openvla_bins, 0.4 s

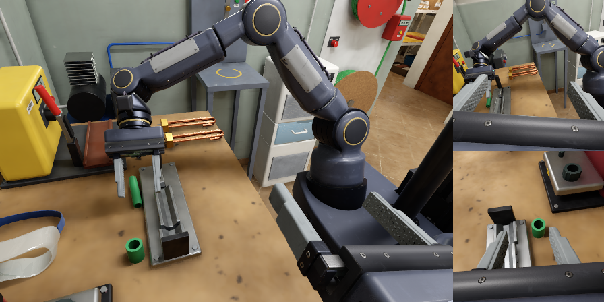R -170 74 510, 16 95 -26, -96 9 -25, 56. L 107 52 265, -23 -50 83, 94 12 33, 110. Camera 492, 7 -80 -59

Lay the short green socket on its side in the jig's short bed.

115 149 122 138 114 119 131 128 128 128 128 128 128 255
